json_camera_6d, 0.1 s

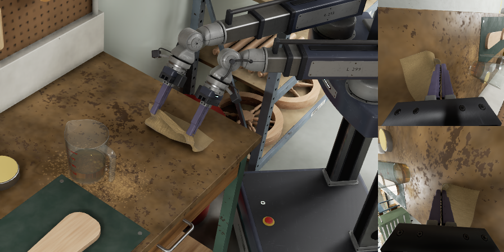R -103 -48 1919, -45 88 15, 43 6 90, 2. L 7 16 1859, -46 87 15, -47 -10 -87, 2. Camera 1287, 9 -75 -65
{"right": {"position": [-0.103, -0.048, 1.919], "rotation": [-0.781, -0.475, 0.406, 0.429, 0.063, 0.901], "gripper": 0.002}, "left": {"position": [0.007, 0.016, 1.859], "rotation": [0.750, 0.474, -0.461, -0.475, -0.099, -0.875], "gripper": 0.002}}

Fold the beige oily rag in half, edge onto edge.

{"right": {"position": [-0.083, -0.050, 1.948], "rotation": [-0.767, -0.472, 0.434, 0.506, -0.029, 0.862], "gripper": 0.000}, "left": {"position": [0.029, 0.018, 1.886], "rotation": [0.760, 0.475, -0.444, -0.513, 0.018, -0.858], "gripper": 0.000}}
